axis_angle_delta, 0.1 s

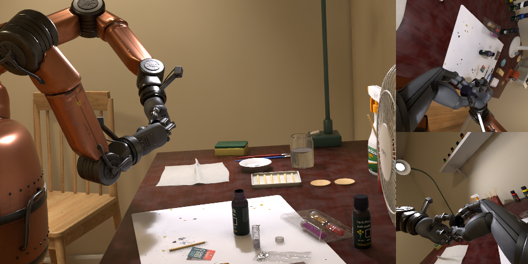R 500 -22 203, 0 100 0, 96 0 26, 20, tips 13 23 104, 20 56 105, 5 56 105, -8 36 47. L 501 -7 202, -2 -100 4, -27 5 96, 23, tips 13 -20 105, 20 -56 105, 5 -56 105, -9 -34 56. Camera 722 -1500 503, -8 97 -21, 99 7 -8

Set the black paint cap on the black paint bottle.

right position: 0.0 0.0 0.1; rotation: 0.77 -0.53 0.35 0.1; gripper: 0.5; thumb: 0.3 1.5 -0.4; index: -0.1 -0.8 -0.2; middle: 0.0 -0.6 -0.3; ring: 0.0 0.0 0.0
left position: 0.0 0.0 0.0; gripper: 2.4; thumb: 0.0 -0.4 -0.2; index: 0.0 -0.2 -0.1; middle: 0.0 -0.2 -0.1; ring: 0.0 0.0 -0.1
